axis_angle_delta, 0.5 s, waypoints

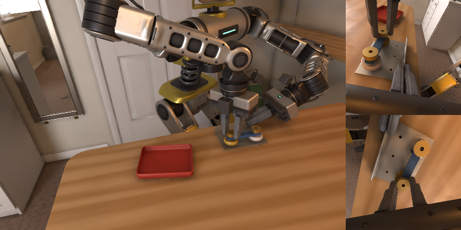R 322 -271 823, 0 0 -100, 100 6 0, 25. L 317 -164 802, -49 -74 -45, -83 55 0, 3. Base. Camera 612 -709 1189, -67 55 -51, 67 73 -9

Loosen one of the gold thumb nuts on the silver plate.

right position: 0.0 0.0 0.0; rotation: 0.00 0.00 1.00 64.4; gripper: 2.1
left position: 0.0 0.0 0.0; rotation: -0.05 -0.31 -0.95 0.2; gripper: 0.0
base: 0.0 0.0 0.0
